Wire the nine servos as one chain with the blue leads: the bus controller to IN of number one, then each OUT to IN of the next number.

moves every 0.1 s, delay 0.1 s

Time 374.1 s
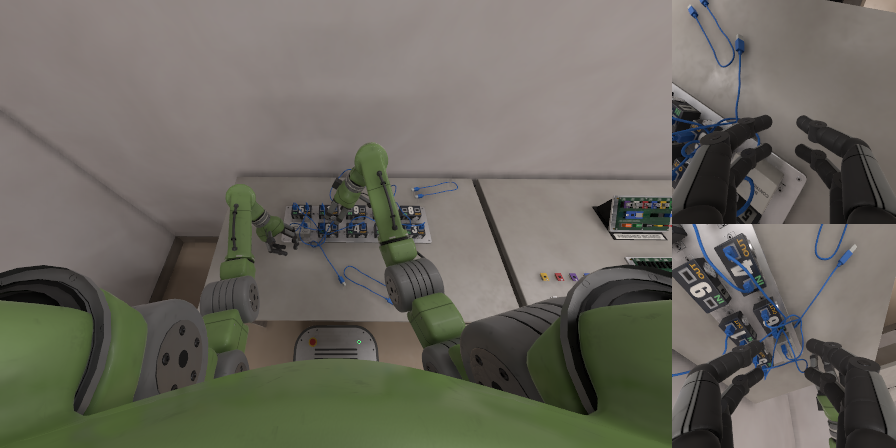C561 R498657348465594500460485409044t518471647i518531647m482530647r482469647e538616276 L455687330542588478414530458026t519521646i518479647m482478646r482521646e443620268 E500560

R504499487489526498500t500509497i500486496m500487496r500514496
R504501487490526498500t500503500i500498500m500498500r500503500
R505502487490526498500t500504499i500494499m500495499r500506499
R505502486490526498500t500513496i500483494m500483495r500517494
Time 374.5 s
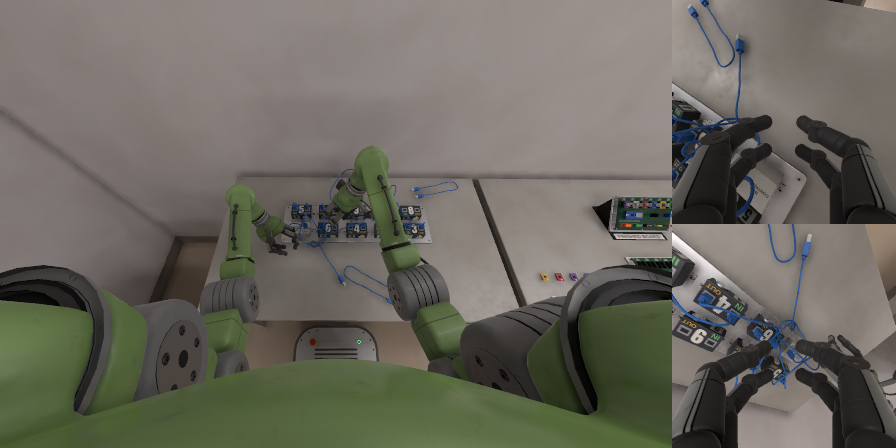C561 R499657343467595499428475435026t518479646i518522646m482521645r482479646e539614271 L455687330542588478414530458026t519521646i518479647m482478646r482521646e443620268 E500560

R505502486490526498500t500502500i500498500m500498500r500503500
R505503486490526498500t500496502i500504502m500504502r500496502
R506504486490527497500t500492503
R506504485490527497500m500505502e503500490
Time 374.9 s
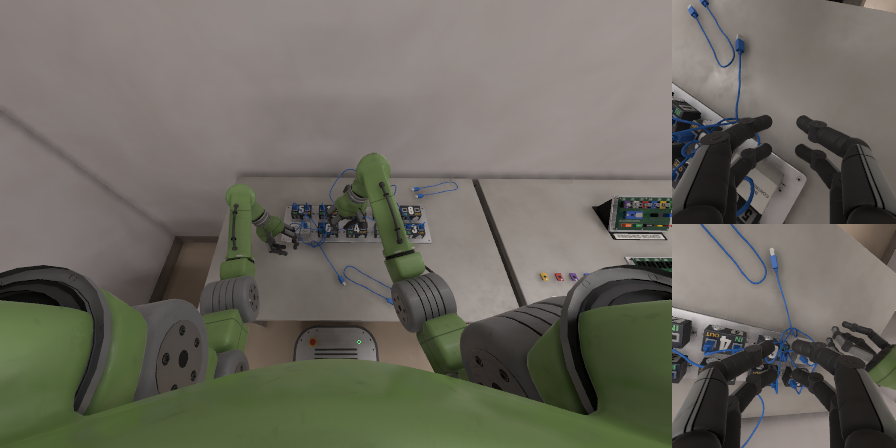C561 R502658338470595497409470472021t518481646i518518646m482519645r482482646e540612266 L455687330542588478414530458026t519521646i518479647m482478646r482521646e443620269 E500560

R505504484491526497500
R505505484491526497500
R506505484491527497500
R506506484491527497500
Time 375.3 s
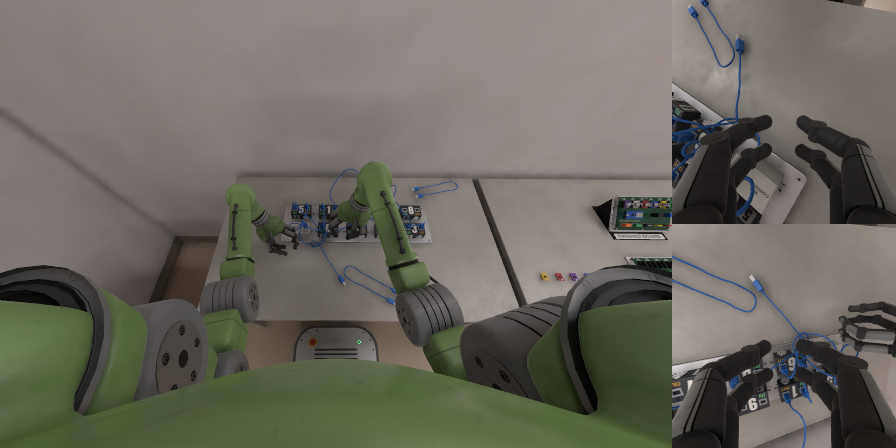C561 R504660331472596496405473515026t518479647i518521647m482522647r482479647e541612261 L455687330542588478414530458026t519521646i518479647m482478646r482521646e443620269 E500560

R505507484491527497500e503504488 Le500499501
R505509484492527497500e503506489
R505510485492526497500e503503488
R505511486492527497500e503504490
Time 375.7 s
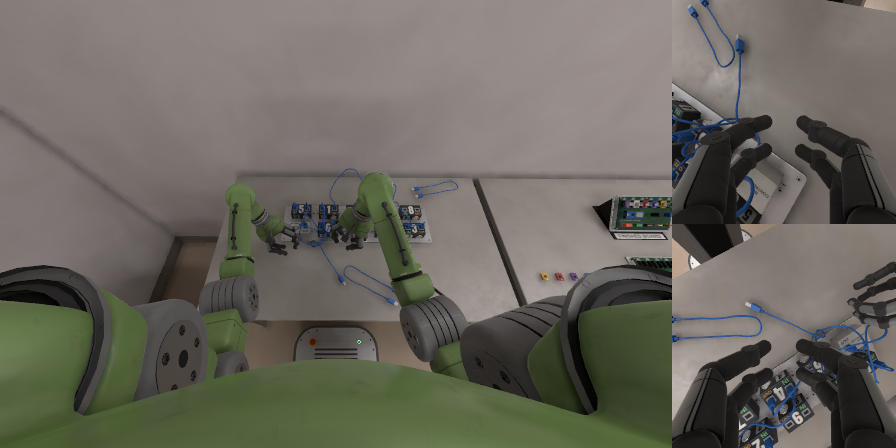C561 R506664325475597495418482555026t518479647i518521647m482522647r482479647e543612255 L455686330542588478414530458026t519521646i518479647m482478646r482521646e443620269 E500560

R504512487492527496500e503505490
R504512487493527496500e502503490
R503512487493527496500
R503513486493527496500
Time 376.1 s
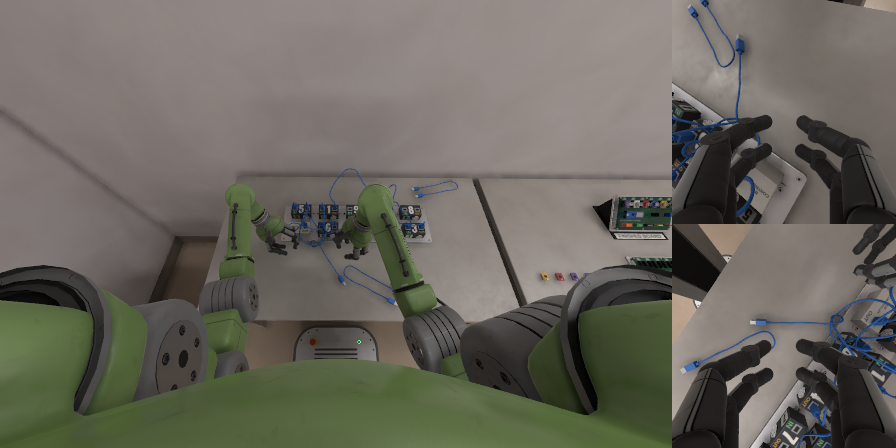C561 R508669319478597493447493585026t518479647i518521647m482522647r482479647e544613250 L455686330541588478414530458026t519521646i518479647m482478646r482521646e443619269 E500560

R503512486493527496500
R503512485494527496500
R502511485494527496500
R501511486494528496500
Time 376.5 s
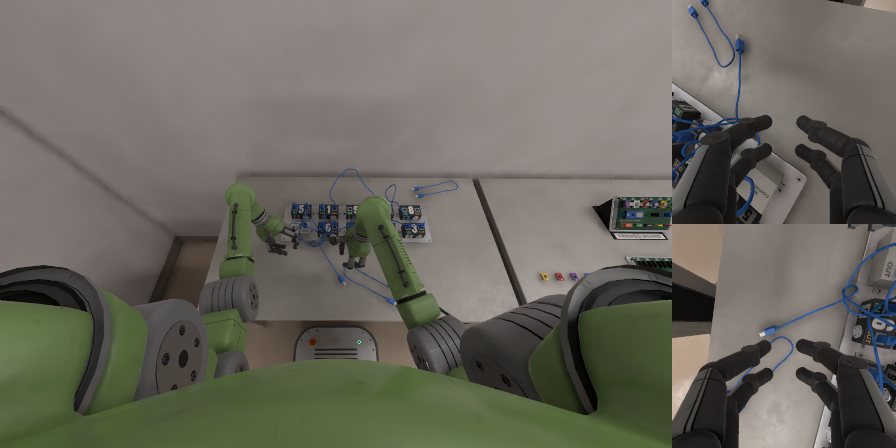C561 R509674313480598492485505599026t518479647i518521647m482522647r482479647e545613246 L455686330541588478414530458026t519521646i518479647m482478646r482521646e443619269 E500560

R501512486494528496500
R500512486495527496500
R500512486495527496500
R500511486495527496500
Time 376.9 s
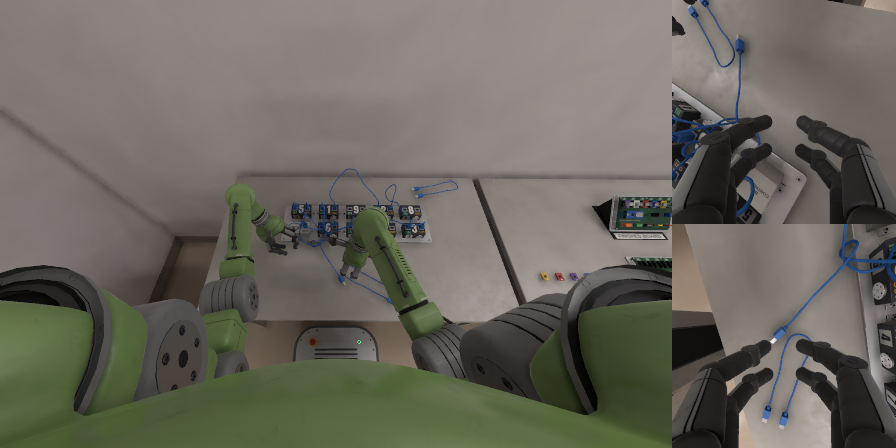C561 R509680308483598491527513595026t518479647i518521647m482522647r482479647e547612242 L455686330541588478414530458026t519521646i518479647m482478646r482521646e443619269 E500560

R499511486495527496500
R498512487495528495500
R498512488496528495500
R498513489496527495500
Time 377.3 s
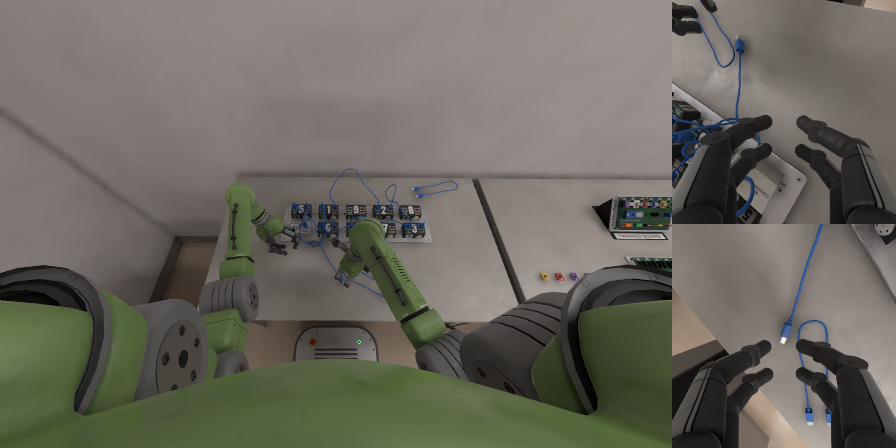C561 R508685302486599490565517575026t518479647i518521647m482522647r482479647e548611239 L455686330541588478414530458026t519521646i518479647m482478646r482521646e443619269 E500560

R498514491496526496500
R498516494498517497500
R500516497499507499500
R500511498
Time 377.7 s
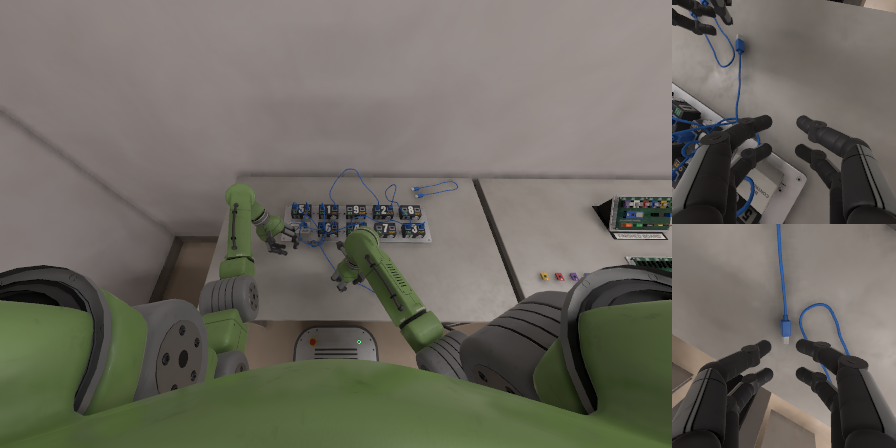C561 R508692299489599490585515551026t518479647i518521647m482522647r482479647e548611239 L455686330541588478414530458026t519521646i518479647m482478646r482521646e443619269 E500560

R500505499
R500503499
Re502519495
Re503518495
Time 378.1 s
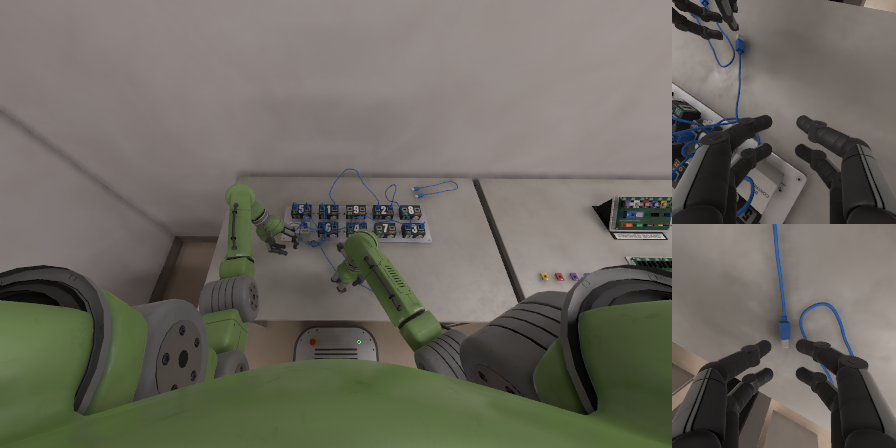C561 R508694299488599489585516550026t518479647i518521647m482522647r482479647e548612239 L455686330541588478414530458026t519521646i518479647m482478646r482521646e443619269 E500560

R501499499
hold
hold
R499507499502500500500
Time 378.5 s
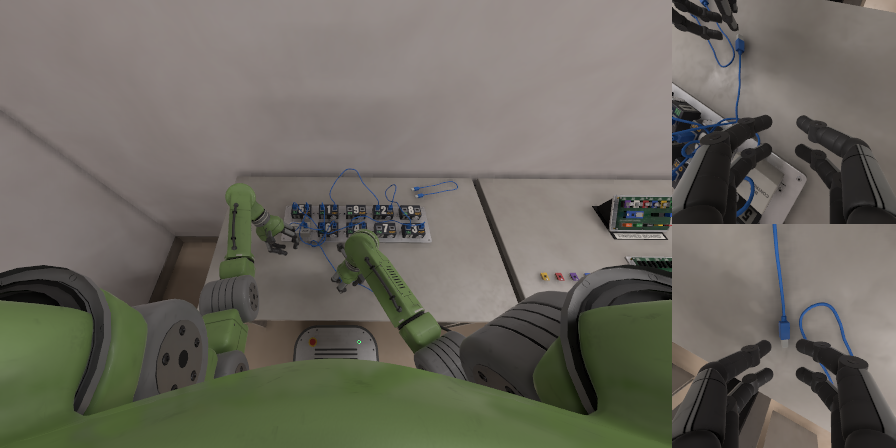C561 R508694299488599489585516550026t518479647i518521647m482522647r482479647e548614238 L455686330541588478414530458026t519521646i518479647m482478646r482521646e443619269 E500560

R499515499503501501500
R499517498
R498514498
R499510498
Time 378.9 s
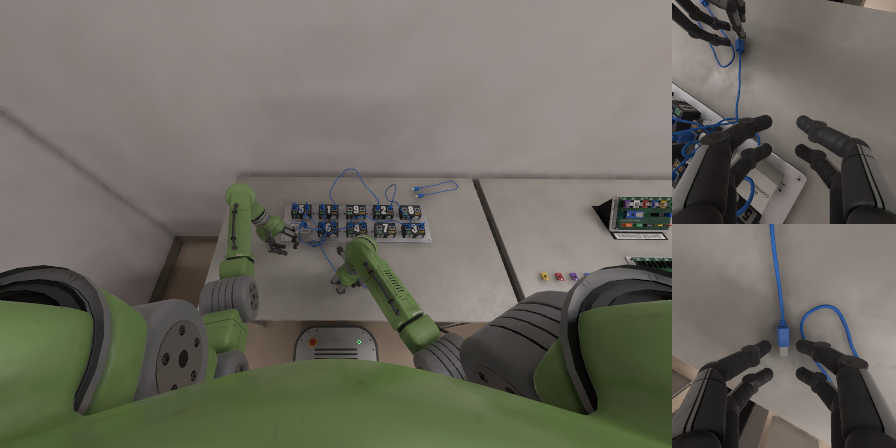C561 R507700299487599492585515550026t518479647i518521647m482522647r482479647e548616238 L455686330541588478414530458026t519521646i518479647m482478646r482521646e443619269 E500560

R500506499
R500502499
R500501499
hold
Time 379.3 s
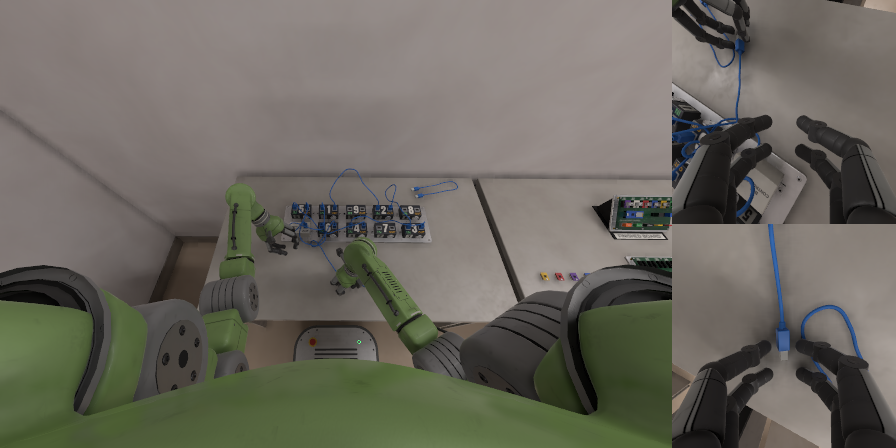C561 R507702299487599492585515550026t518479647i518521646m482522647r482479647e548617238 L455686330541588478414530458026t519521646i518479647m482478646r482521646e443620269 E500560

Rt500503500i500498501m500497500r500503500
Rt500505500i500496501m500495500r500505500
Rt500505500m500495500r500505500
Rt500505500i500495500m500495500r500505500
Rt500505500i500494500m500495500r500505500
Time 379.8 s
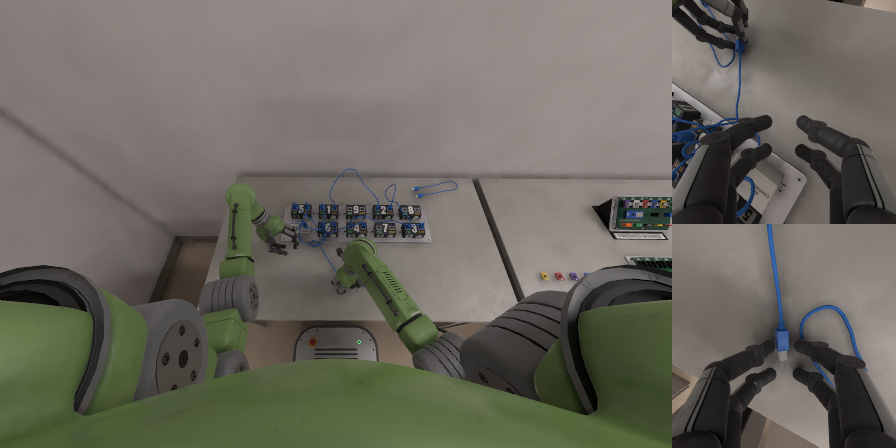C561 R507702299487599493585515550020t518483647i518520647m482518647r482483647e548617238 L455686331541588478414530458026t519521646i518479647m482478646r482521646e443620269 E500560

Rt500505500i500494500m500495500r500505500
R499501498t500505500i500494500m500495500r500505500
Rt500505500i500494500m500495500r500505500
Rt500500499i500498499m500495500r500505500
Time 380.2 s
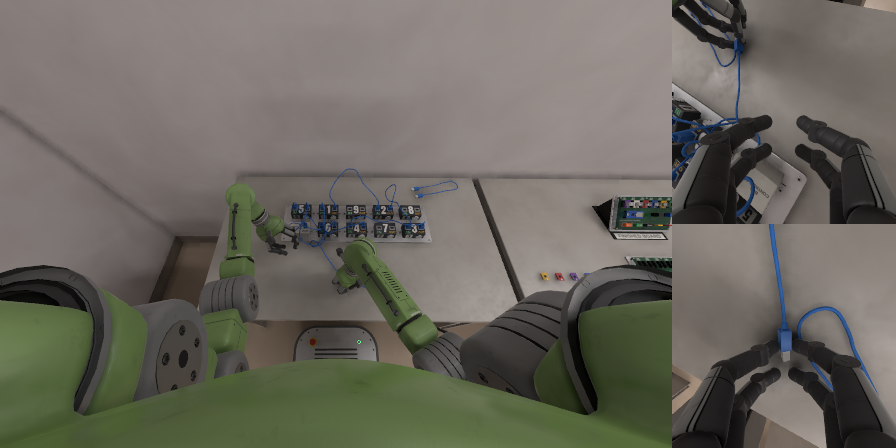C561 R507702299487599493585515550011t518489647i518516648m482512647r482489647e548617238 L455686330541588478414530458026t519521646i518479647m482478646r482521646e443620269 E500560

Rt500499499m500495500r500505500
Rm500494500r500505500
Rm500494500r500506500
Ri500499500m500494499r500506499
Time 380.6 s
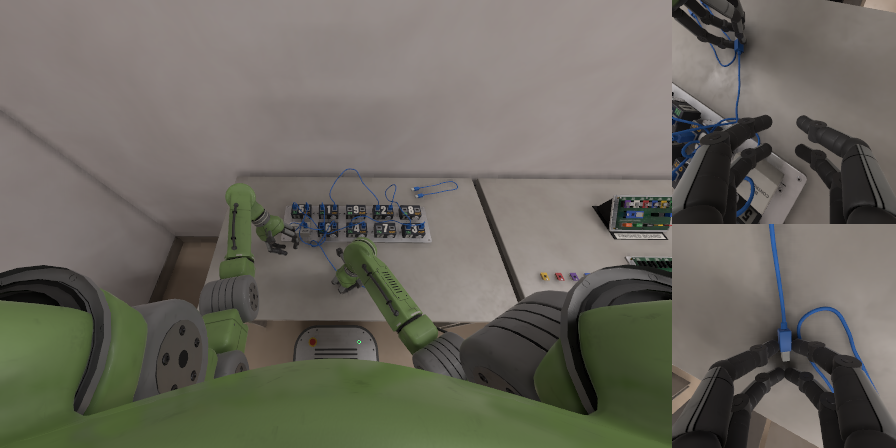C561 R507702299487599493585515550012t518488647i518516647m482507647r482493647e548617238 L455686330541588478414530458026t519521646i518479647m482478646r482521646e443619269 E500560

Rt500505498i500492497m500490495r500509495
Rt500517492i500474488m500473484r500526484
Rt500527484i500461476m500460470r500539470
Rt500530481i500459472m500457465r500543465
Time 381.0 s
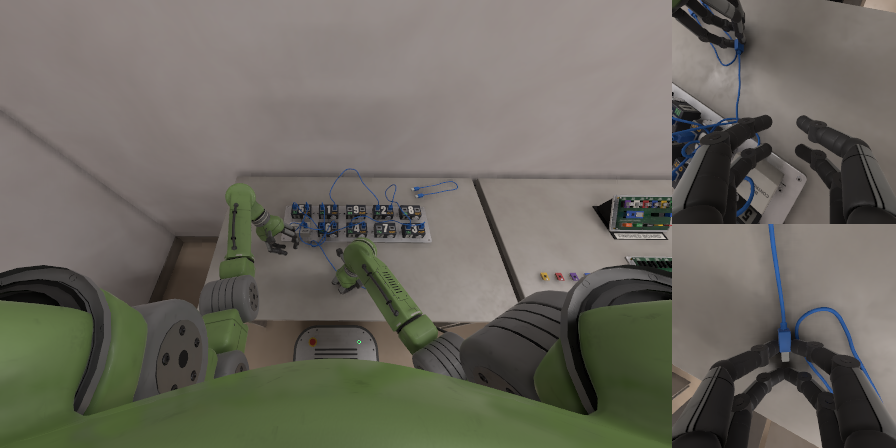C561 R507703299487599492585515550007t518490646i518513646m482505647r482495647e548617238 L455686330541588478414530458026t519521646i518479647m482478646r482521646e443619269 E500560

Rm500458466r500542467
Rt500529482r500542467e500511499
Re500511499
hold
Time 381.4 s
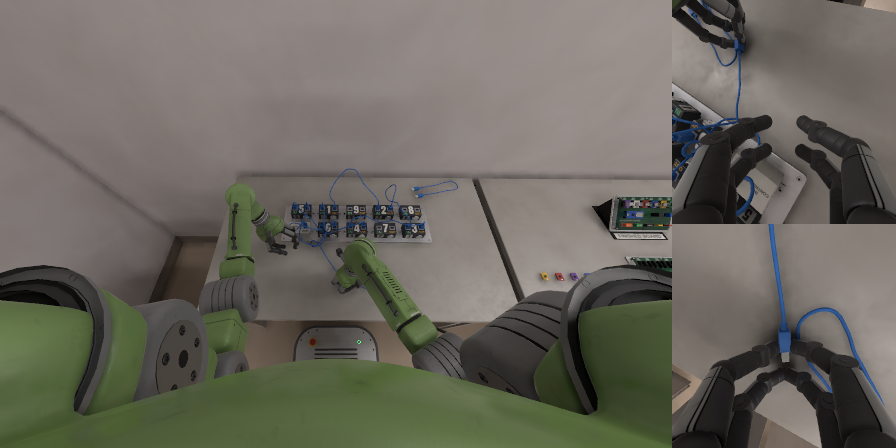C561 R507703299487599492585515550006t518490645i518513645m482504647r482495646e548618238 L455686330541588478414530458026t519521646i518479647m482478646r482521646e443619269 E500560

hold
hold
R499499499 B500499500
R496500499 B500497500
R494500499 B500494500
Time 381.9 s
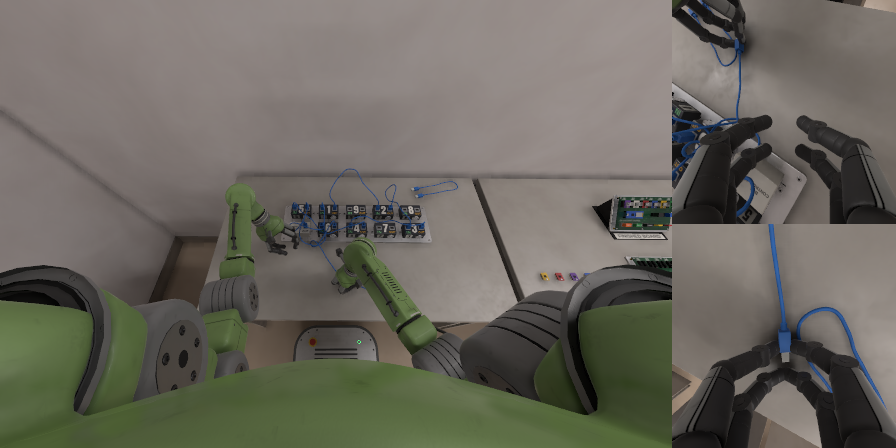C561 R507703299487599492585515550006t518491645i518513645m482504647r482495646e549619238 L455686330542588478414530458026t519521646i518479647m482478646r482521646e443619269 E500560

R492500499 B500491500
R491499499 B500489500
R490499499 B500488500
R487499500 B500486500
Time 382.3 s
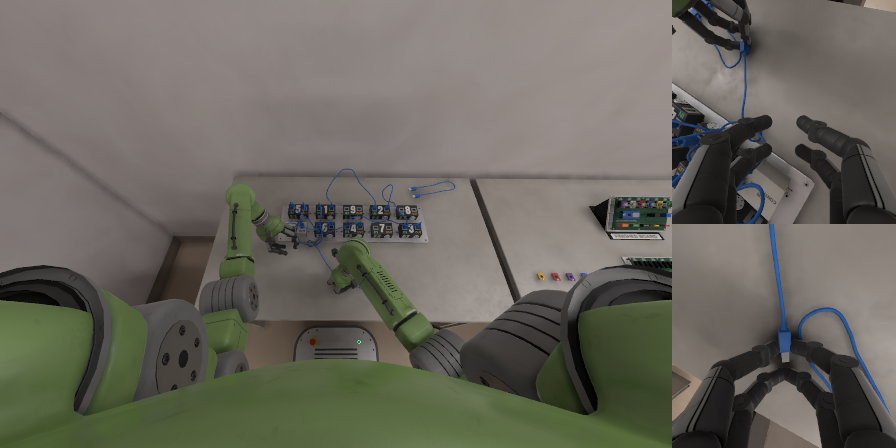C561 R502703299487599492585515550006t518491645i518513645m482504647r482495646e547619239 L455686330542588478414530458026t519521646i518479647m482478646r482521646e443619269 E500560

R486500499 B500485500
R486500499 B500485500
R486499499 B500485500
R486500499 B500485500
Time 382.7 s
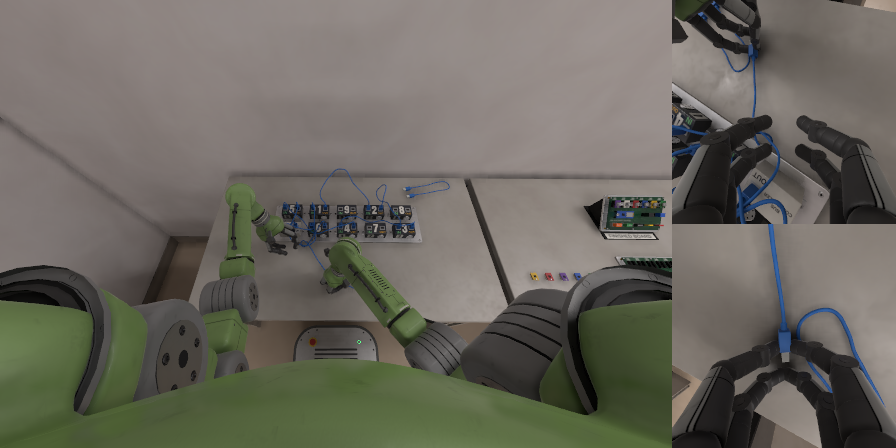C561 R496703299487599492585515550006t518491645i518513645m482504647r482495646e545619242 L455686330541588478414530458026t519521646i518479647m482478646r482521646e442619269 E500560

R486500499 B500486500
R488499499 B500488500
R490499499 B500489499
R491499499 B500491499
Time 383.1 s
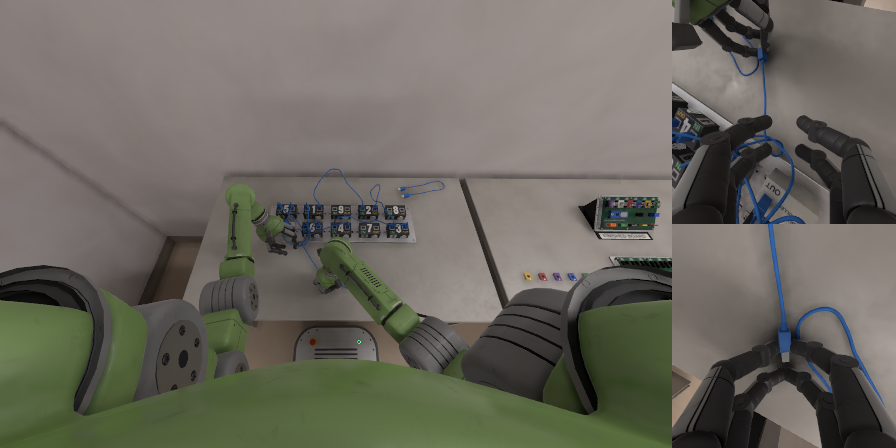C561 R490703299487599492585515550006t518491645i518513645m482504647r482495646e543619245 L455686330541588478414530458026t519521646i518479647m482478646r482521646e442619269 E500560

R493499499 B500494500
R496500499 B500496501
hold
hold
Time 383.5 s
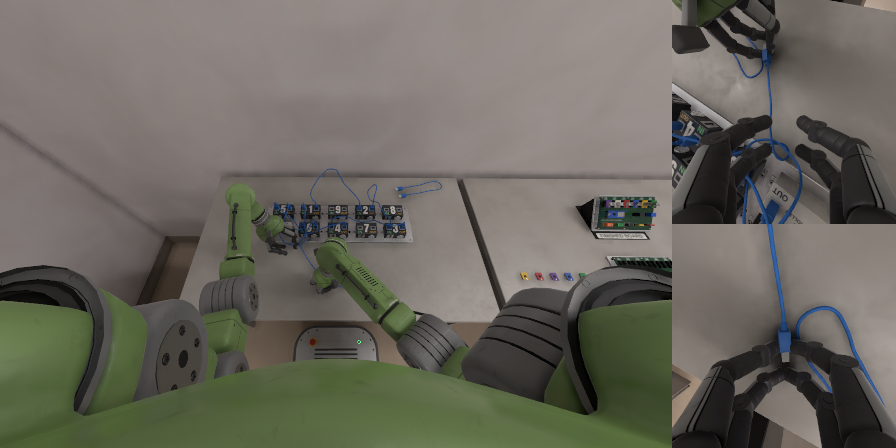C561 R488703299487599492585515550006t518491645i518513645m482504647r482495646e542619246 L455686330541588478414530458026t519521646i518479647m482478646r482521646e443619269 E500560

R500497499
R500487499499499501500
R502476501497498502500
R509473505494494505500
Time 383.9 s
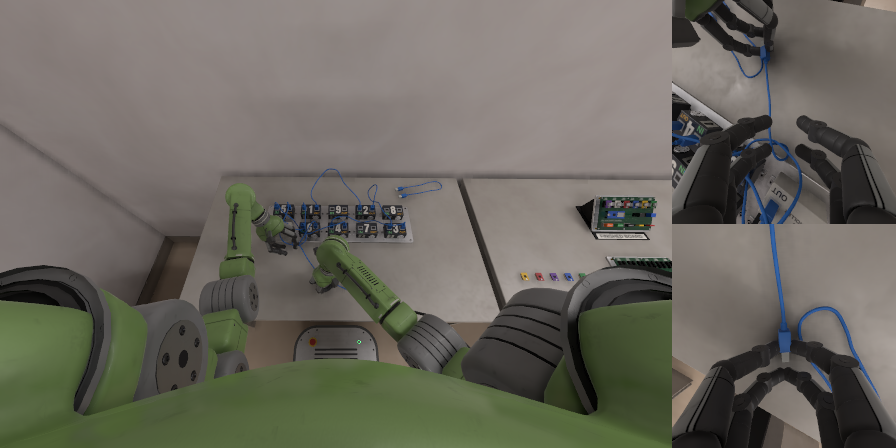C561 R488699299486599491585517550006t518491645i518513645m482504647r482495646e543619246 L455686330542588478414530458026t519521646i518479647m482478646r482521646e443619269 E500560

R517475510491490510500
R529482517490487516500
R538488523492486521500
R540493524497486525500 L502499500
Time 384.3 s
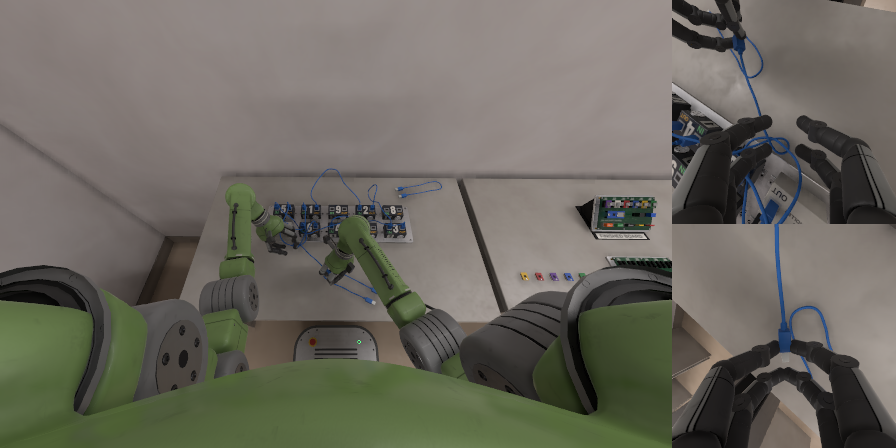C561 R497690304471592476571538559006t518491645i518513645m482504647r482495646e543616249 L455686330542588478414530458026t519521646i518479647m482478646r482521646e443620269 E500560

R539497523501488526500 L506499500501500500500
R535499520505490524500 L522496502504501499500
R531500518509492523500 L540494504507503499500
R527500515511493520500 L551492505509503498500
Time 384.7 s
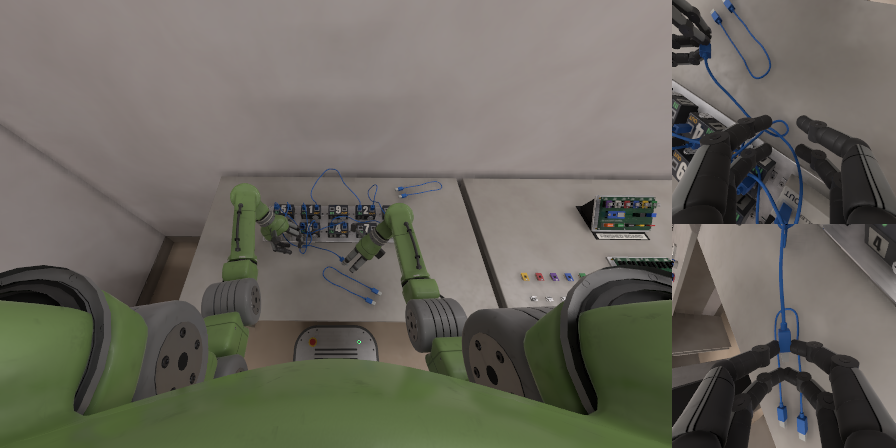C561 R512688314443577471541557571006t518491645i518513645m482504647r482495646e547617256 L461685331542589481414532460026t519521646i518479647m482478646r482522646e444620267 E500560

R524500513512495518500 L555491505509503497500
R521500512513496516500 L555491506509503498500
R520500512514497515500 L555492507510503498500
R519500512515498514500 L555492507510503497500
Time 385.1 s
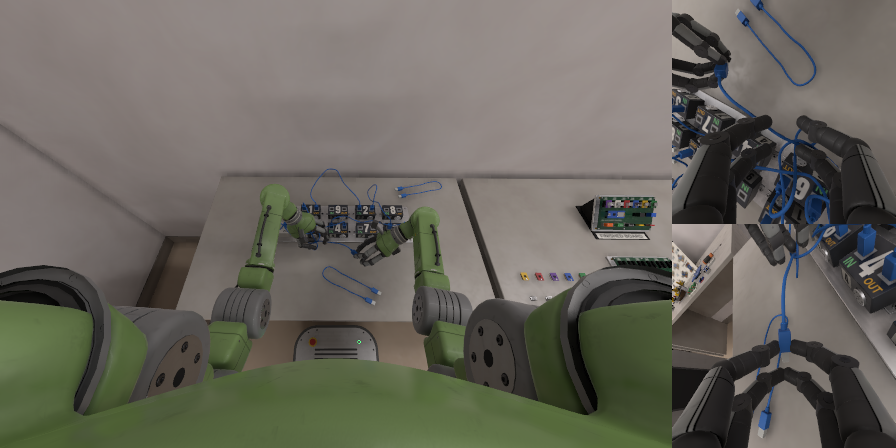C561 R521688320425563480520551584006t518491645i518513645m482504647r482495646e551620262 L485682335543590491413538469026t519521646i518479647m482478646r482522646e449621264 E500560

R518500511516499513500 L555491506510504497500
R515499509514499510500 L555491507510504498500
R511499506511499507500 L553491506510503498500
R505500503506500504500 L542493504508502498500
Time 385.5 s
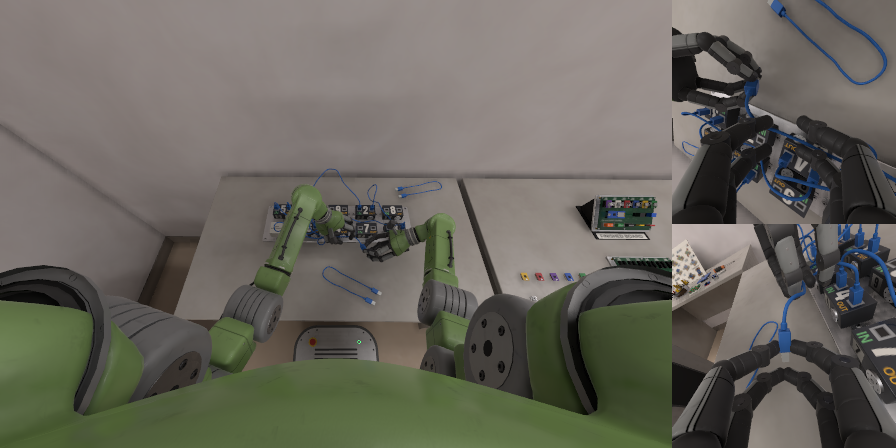C561 R528687325415552490510535593006t518491645i518513645m482504647r482495646e556623265 L508679338545589501412544480025t519521646i518480646m482478646r482522646e455622263 E500560

L529495503506501498500i500497501
R499499499 L514498501i500496501
L504498499
Li500493501
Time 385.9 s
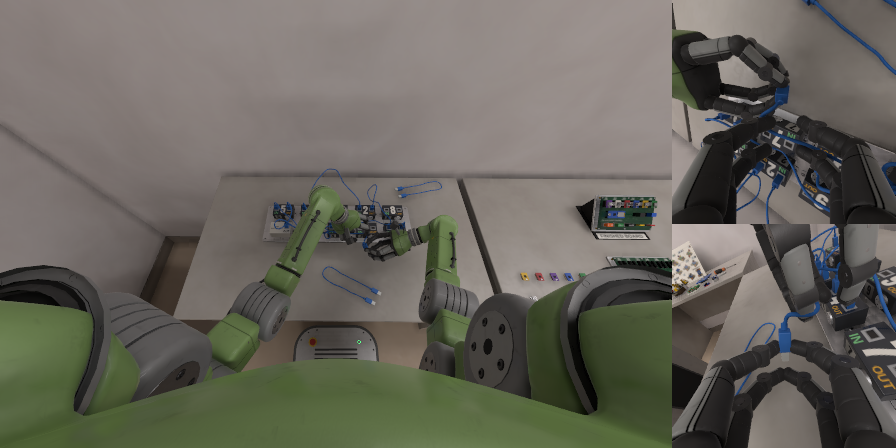C561 R529687326414550492510532594006t518491645i518513645m482504647r482495646e557623266 L519677339546589507413547485022t519521646i518483645m482478646r482522646e458623264 E500560

Li500491502
hold
Li500489503r500499501
Li500489503
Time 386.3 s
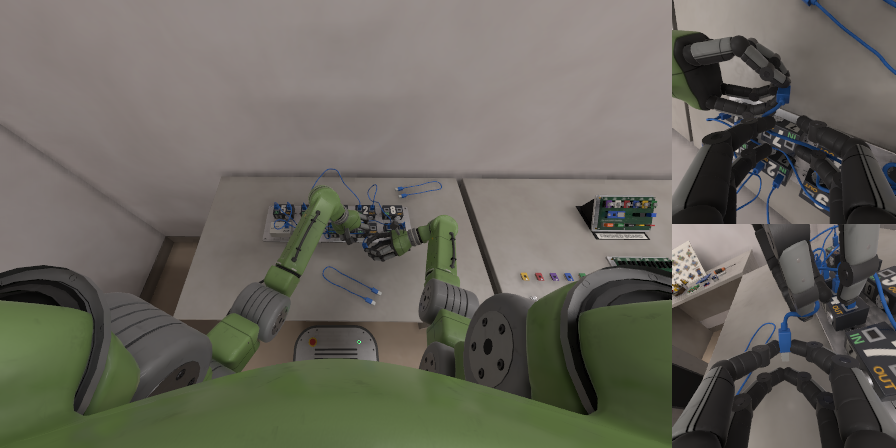C561 R529687326414550492510532594006t518491645i518513645m482504647r482495646e557623266 L519677339546588507413547485023t519521646i518483645m482478646r482521646e458623264 E500560

Li500489503
L500499500i500489502r500501500
Li500489502
Li500488502r500502500
L500499499500500500500
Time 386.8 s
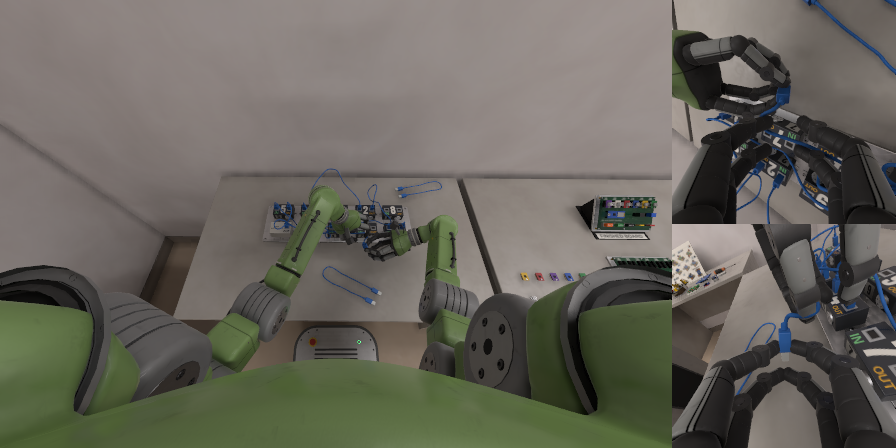C561 R529687326414550492510532594006t518491645i518513645m482504647r482495646e557623266 L519677339546588507413547485025t519521646i518480646m482478646r482520647e458623264 E500560

Lr500502500
Li500489502
L501499500r500502500
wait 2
L506500497500503505500
L510503493500506510500
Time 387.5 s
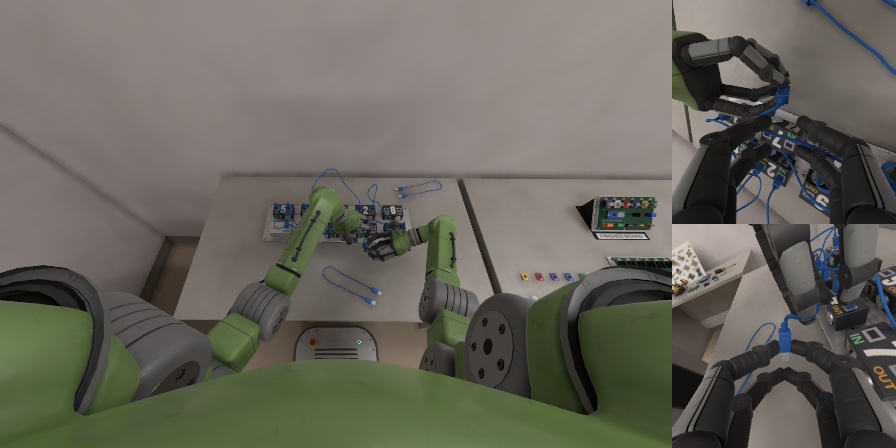C561 R529687326414550492510532594006t518491645i518513645m482504647r482495646e557623266 L519678339546589506412546486027t519521646i518479646m482478646r482522647e459623264 E500560

L510505490500504508500
L508507487
L505506488
L503505490
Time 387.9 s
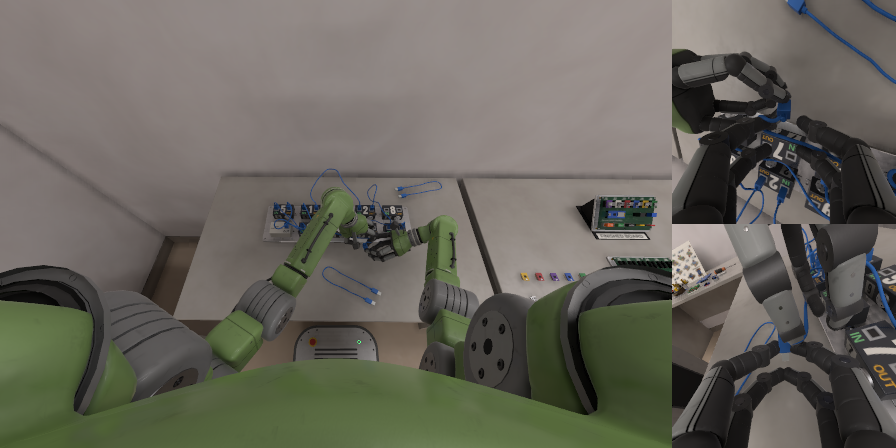C561 R529688325414550492510532594006t518490645i518513645m482504647r482495646e557623265 L522680335538593504408538490027t519521646i518479646m482478646r482522647e461622265 E500560

L502503494
Li500489503r500499500
R499498501501500500500
Lt499496500i500501499m500504500r500495500
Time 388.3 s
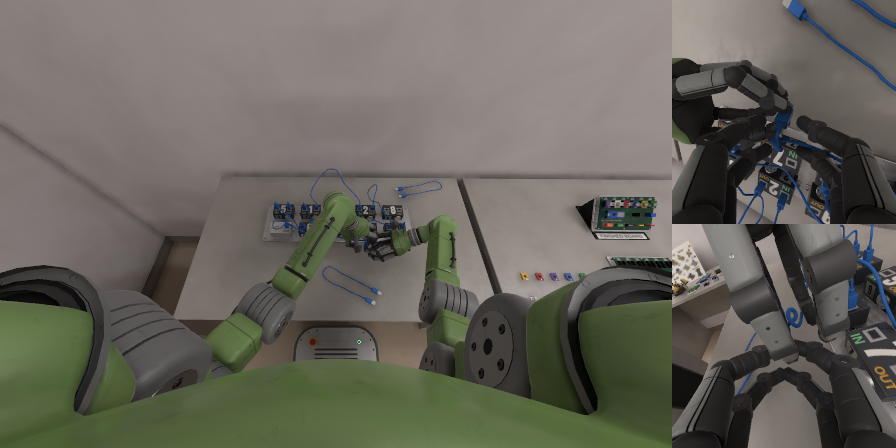C561 R529687326414550492510532594006t518491645i518513645m482504647r482495646e557623266 L523681333538592504408538490035t519521646i518470649m482478646r482522647e461622264 E500560

L499500499i500505498r500495500
Lt500496500i500506498m500504500r500495500
Lt500496500i500503499m500504500r500494500
Lt500496500m500504500
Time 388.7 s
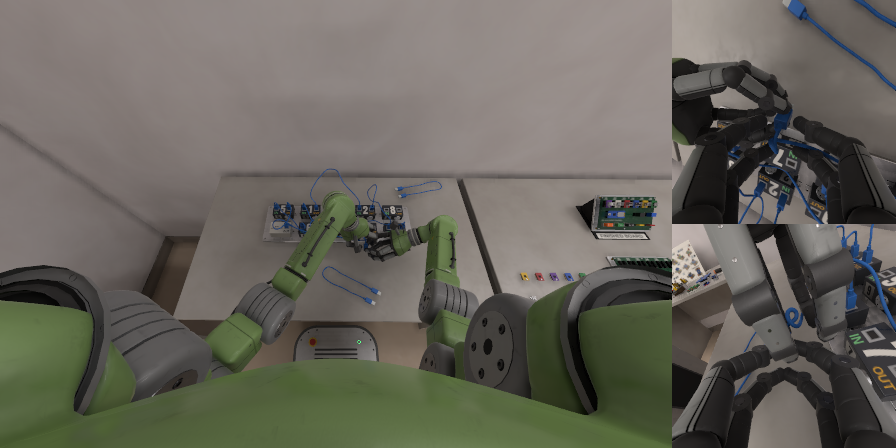C561 R529687326414550492510531595006t518491645i518513645m482504647r482495646e557623265 L523681333538593504408538490027t518517646i518474647m482482646r482518647e461623263 E500560

Lt500496501m500504501r500494500
Lt500496501m500504501r500494500
Lt500495500m500505500r500494500
Lm500506500r500494500
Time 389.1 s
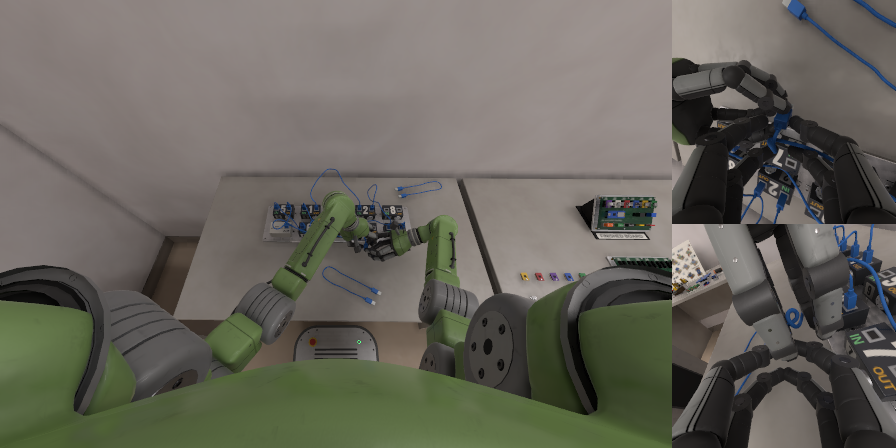C561 R529687326414550492510531595006t518491645i518513645m482504647r482495646e557623265 L523681333538593504408538490022t518512647i518475647m482487647r482512647e461623263 E500560

Lt500499499m500506499r500494499
Lm500506500r500494500
Lm500506500r500494500
Lr500494500
